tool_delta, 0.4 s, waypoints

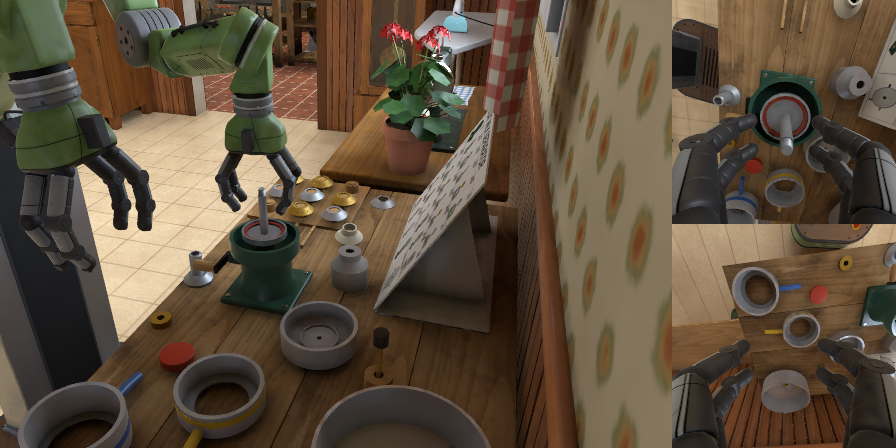R -253 302 513, 16 98 -6, 37 0 93, 72, tips 18 -44 147, 18 44 147, -18 44 147, -18 -44 147. L -122 400 803, 1 100 0, 99 -1 -15, 58, tips 18 37 146, 18 -37 147, -18 -37 146, -18 37 147. Base. Camera 574, 0 48 88, 100 -1 0

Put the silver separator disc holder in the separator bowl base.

R501500500500500500501t500500500i500500500m500500500r500500500 L500442465496469472501t500500500i500500500m500499500 B500500500
